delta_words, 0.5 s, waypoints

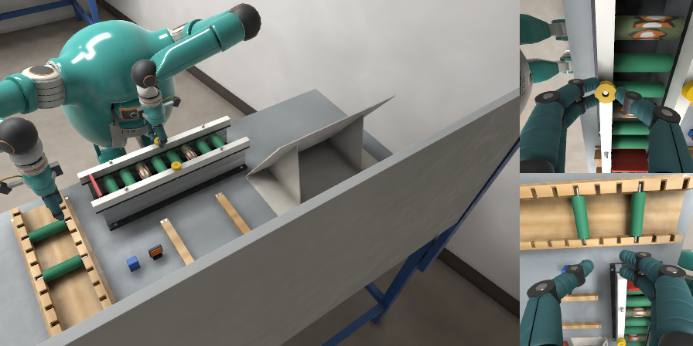R -444 800 575, 0 100 0, -56 1 83, 32, tips 0 -25 145, 12 24 146, -12 24 146. L -260 856 876, 0 100 1, 51 1 -86, 17, tips 0 18 144, 12 -16 146, -12 -15 145. Base. Camera 984, 4 75 66, 100 -5 0

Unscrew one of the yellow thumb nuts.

R right 0 open 1t500500500i500500500m500500500 L away 1 ccw 51 open 5t500503500i500497500m500497500 B500499500
